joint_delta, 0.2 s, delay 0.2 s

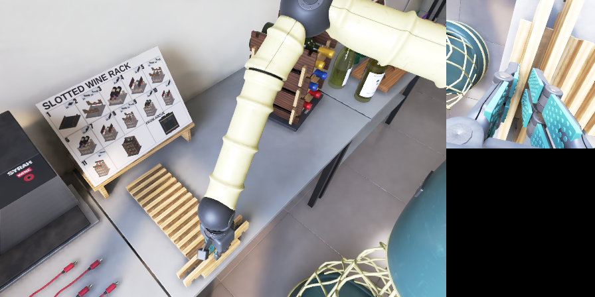R joints 103 -14 49 100 -82 -45 18, 502 271 864, 0 0 -100, 100 -5 0, 16. Torso joints 795. Base. Camera 276 491 1708, 43 -46 -77, -73 -68 0

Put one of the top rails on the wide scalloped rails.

R472503499489472492509500 T501 B500500500
